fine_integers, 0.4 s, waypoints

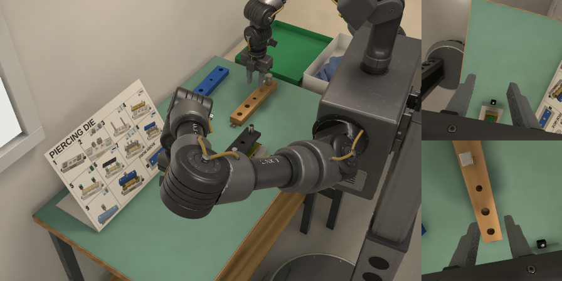R 476 -319 993, 0 0 -100, -99 13 0, 36. L 389 370 1157, 0 0 -100, 99 -13 0, 45. Base. Camera -41 1043 2119, 33 -63 -70, -89 -45 -2
47615,-31872,99291,-20717,23615,62,3580,38943,37018,115665,23607,20693,13,4549,0,0,0

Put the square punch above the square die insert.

48384,-40312,96022,-20697,23643,8,3580,38936,36982,115641,23617,20700,21,4549,1,0,2
